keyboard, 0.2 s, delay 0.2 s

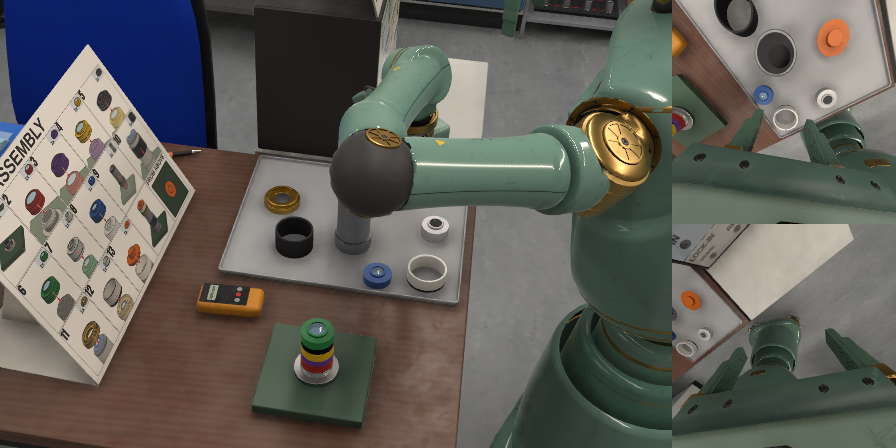R 333 769 1370, 0 100 0, 54 0 84, 110. L 127 892 1043, 0 100 -1, 80 1 59, 57. Base. Camera 1032, 2 67 74, 100 -3 0

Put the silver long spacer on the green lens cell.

L> d24 f16 w25
